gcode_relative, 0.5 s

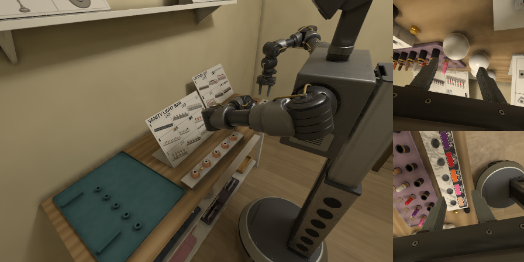R 374 -421 181, 0 0 -100, -100 4 0, 45. L 463 -175 78, 57 -43 -70, 60 80 0, 68. Base. Camera 65 755 722, 50 -63 -59, -81 -58 -7

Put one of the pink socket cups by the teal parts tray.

T2 G91 G1 X-19.6 Y50.4 Z8.9 A12.3 B15.5 C-2.5 S66.7
